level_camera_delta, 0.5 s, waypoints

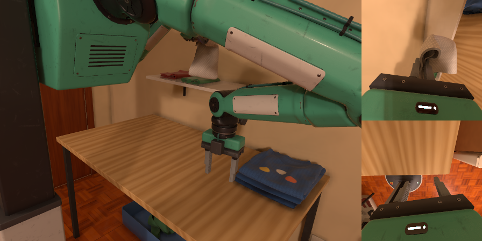R 129 362 620, 1 100 0, 83 -1 -56, 66. L 104 -7 1121, 60 50 62, -39 86 -32, 12. Base. Camera 584, 1 32 95, 100 -4 0

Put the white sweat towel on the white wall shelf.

R500500500 L432600426491521544496 B500500500
